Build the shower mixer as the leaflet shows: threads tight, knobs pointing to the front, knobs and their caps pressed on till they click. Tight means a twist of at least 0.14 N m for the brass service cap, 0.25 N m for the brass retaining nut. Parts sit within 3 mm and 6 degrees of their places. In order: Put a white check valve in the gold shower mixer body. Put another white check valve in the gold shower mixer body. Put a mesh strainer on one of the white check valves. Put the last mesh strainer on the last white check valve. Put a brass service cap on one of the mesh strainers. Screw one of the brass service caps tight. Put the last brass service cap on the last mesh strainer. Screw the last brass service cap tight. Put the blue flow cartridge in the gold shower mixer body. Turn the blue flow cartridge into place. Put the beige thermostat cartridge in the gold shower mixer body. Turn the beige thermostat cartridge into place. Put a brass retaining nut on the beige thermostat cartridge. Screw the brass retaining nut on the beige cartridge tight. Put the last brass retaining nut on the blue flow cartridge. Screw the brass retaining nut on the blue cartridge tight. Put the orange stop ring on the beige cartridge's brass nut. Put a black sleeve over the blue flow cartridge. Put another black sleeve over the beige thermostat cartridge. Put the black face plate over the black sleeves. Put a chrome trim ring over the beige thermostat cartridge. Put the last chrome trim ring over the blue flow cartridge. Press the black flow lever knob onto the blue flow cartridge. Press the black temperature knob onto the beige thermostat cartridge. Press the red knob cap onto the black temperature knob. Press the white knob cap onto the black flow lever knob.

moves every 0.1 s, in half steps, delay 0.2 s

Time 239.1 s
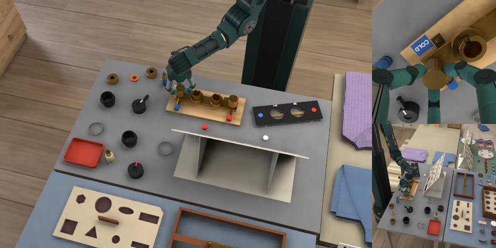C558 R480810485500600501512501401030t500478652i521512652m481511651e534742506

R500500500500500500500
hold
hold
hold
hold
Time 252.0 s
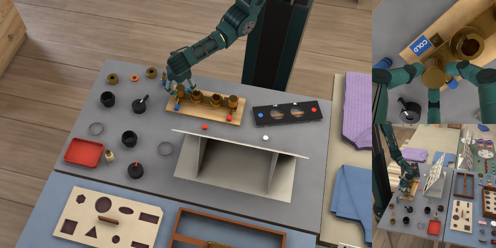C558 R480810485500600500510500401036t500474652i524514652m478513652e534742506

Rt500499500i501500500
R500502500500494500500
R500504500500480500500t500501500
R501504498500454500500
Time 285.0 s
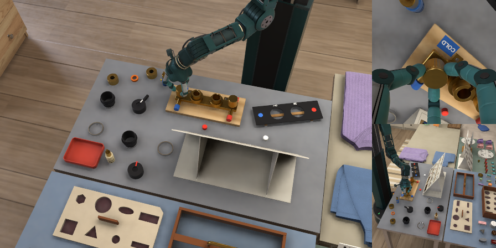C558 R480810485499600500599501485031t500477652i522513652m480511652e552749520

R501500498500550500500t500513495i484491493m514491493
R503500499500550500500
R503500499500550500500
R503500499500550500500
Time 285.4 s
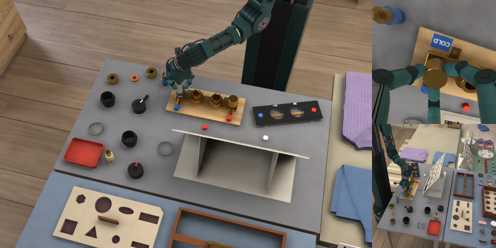C558 R480810485499600500587501450030t500478652i522513652m481511652e548748516

R502500496498550499500
R502500496499550497500
R504500497499552497500
R504500497500552500500
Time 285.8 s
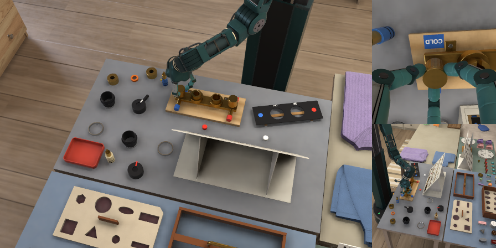C558 R480810485499600500564501423030t500477652i522512652m481511652e544747513

R502500496500550500500
R502500496499550497500
R503500495499550497500
R503500495498538499500
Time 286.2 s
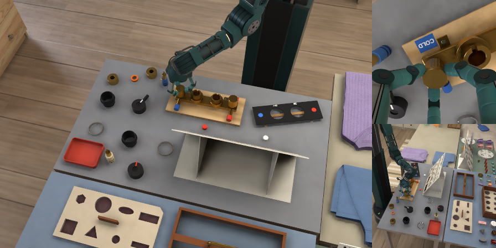C558 R480810485499600501532501405030t500477652i521512652m481511652e539744508

R503500495498518499500
hold
Rt500513494m513491493
R501500498500500500500m513491493
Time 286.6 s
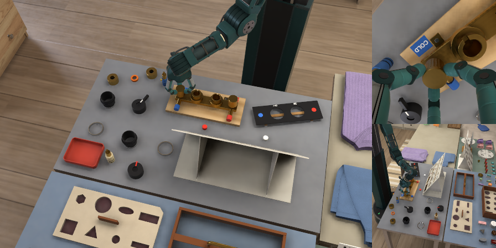C558 R480810485499600501510501401030t500477652i521512652m481511652e534742506

Rm513491493
Rm513491493
Rm513491493
Rm513491493
R500500500500500500500m513490493
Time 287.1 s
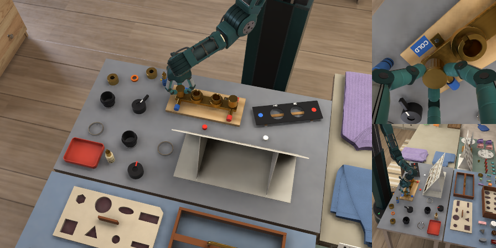C558 R480810486499600501510501400030t500478652i521512652m481511652e534742506

Rm513490493
Rm513490493
Rm513490493
Rt500508497i490494496m509494496
Rt500502499i497499499m502498499
Rt500499500i501500500m499500500
Rt500499500i501501500m499501500
Rt500498500i501501500m499501500
Rt500498500i502501500m498501500
Rt500495500i504502500m496502500
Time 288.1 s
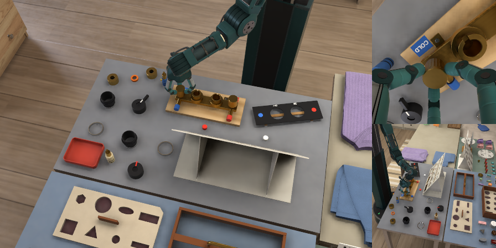C558 R480810485499600501510501400035t500475652i524514652m479512652e534742506

Rt500495500m496502500
Ri501501500
Rm498501500
R501500498498488499500
R502500496498454499500
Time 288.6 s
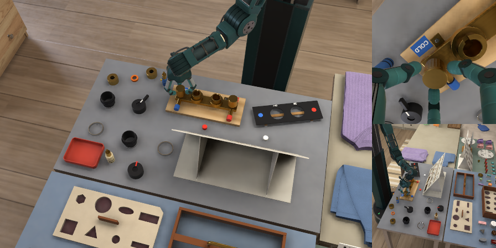C558 R480810486499600501510501400043t500470652i527515652m475515652e534742506

R502500496498424499500
R501500498500412500500
R500500500500410500500
R500500500500408500500
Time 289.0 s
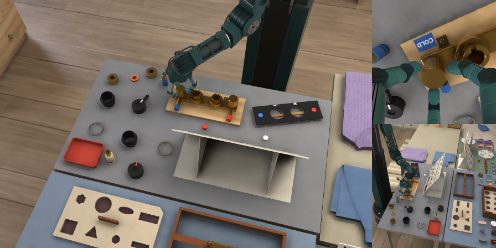C558 R480810485500600500545500411044t500470652i526515652m474515652e538744509

R500500500500408500500
R502500501499410502500
R502500501499410502500
R501500503500408500500
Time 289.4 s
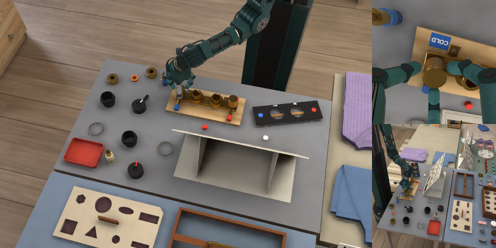C558 R480810485501600500590500457044t500470652i526515652m474515652e547748515

R499498502500418500500
R499498502499452502500
hold
hold
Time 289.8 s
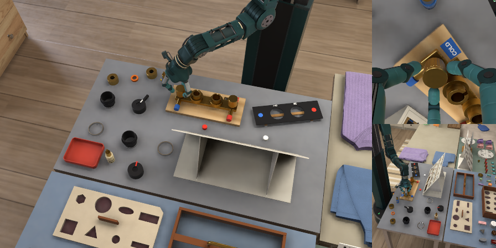C558 R480810485500600500599500515044t500470652i526515652m474515652e553750521

Rt500504500i497498500m503498500
Rt500505500i496498500
Rt500505500i496498500m504498500
Rt500505500i496498500m504498500
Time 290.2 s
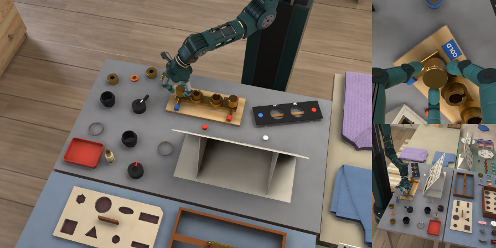C558 R480810485500600500598500517041t500472652i525514652m475514652e554750522

Rt500505500i499500500
Rt500500499m504498500
R500502500500506500500t500502499i497499499m501499500
R500502500500524500500t500507497i490494496m507496497
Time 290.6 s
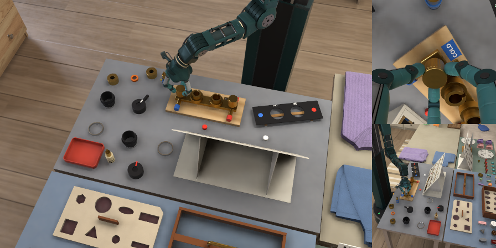C558 R480810485500600500599500517034t500476653i523513653m479512652e554750522

R500500500500542500500t500511496i486492494m511494495
R500500500500550500500
R501500498500550500500m511494495
R501500498500550500500t500511496i487492494m512493494
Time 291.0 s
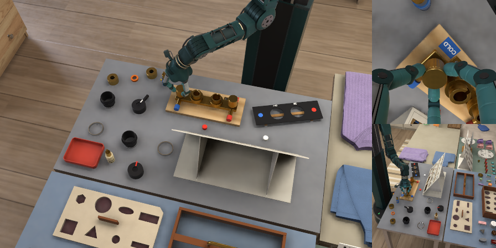C558 R480810485500600500600500497031t500477652i521512652m480512652e553750521

R501500498500550500500i486492494m513493494
R501500498500550500500t500513495i484491493m514492493
R501498498501550498500i484490492m515491492
R501498498501552498500
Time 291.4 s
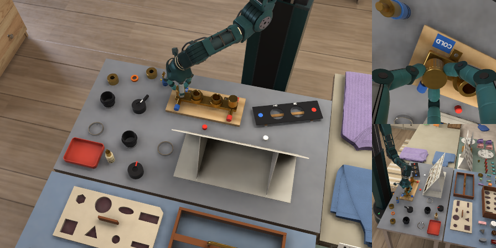C558 R480810485499600500592501462030t500477652i521512652m480511652e550749518

R501500498500552500500
R501498498500550500500
R501498498500550500500
R501500498500550500500
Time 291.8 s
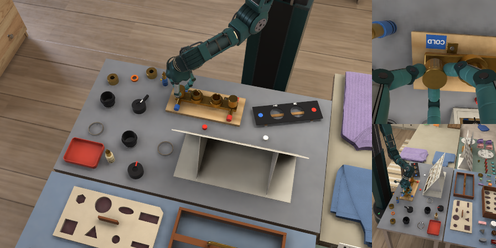C558 R480810485499600500572501431030t500477652i521512652m480511652e545747514

R501498498500550500500
R501498498498550499500
R501498498498550499500
R500498496498550499500
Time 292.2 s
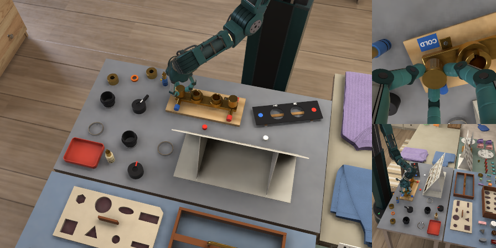C558 R480810485499600501543501410030t500477652i521512652m480511652e540745510

R500498496501544498500
R500498496501526498500
R499498497498510499500
hold
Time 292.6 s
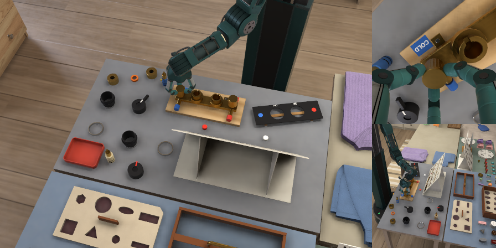C558 R480810485500600501512501401030t500477652i521512652m481511652e535742506

hold
Rt500509497i490493496m509494496
Rt500502499i498498499m502499499
Rt500499500i501500500m499500500
Rt500499500i501501500m499501500
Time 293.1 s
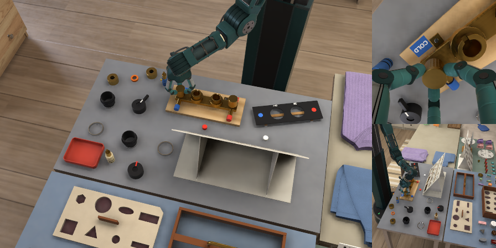C558 R480810485500600500510501400031t500477652i521512652m480511652e534742506

Rt500498500i501501500m498501500
R501500498t500498500i502501500m498501500
Rt500496499i504502500m496502500
Rt500496499i503502500m496502500
hold
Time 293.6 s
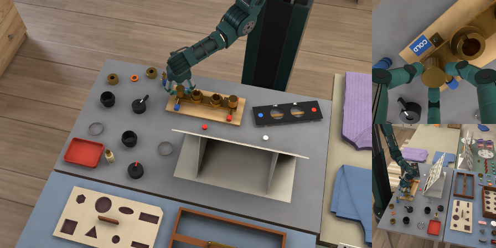C558 R480810485500600500510500401036t500473653i523513653m478513652e534742506

Rt500499500
R500500500500488500500
R500500500500456500500
R503500499500426500500
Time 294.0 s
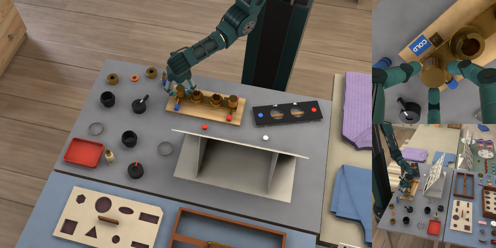C558 R480810485500600500510500401043t500470652i526515653m475515652e534742506

R502500501500412500500
R502500501500408500500
R502500501500408500500
R502500501499410502500
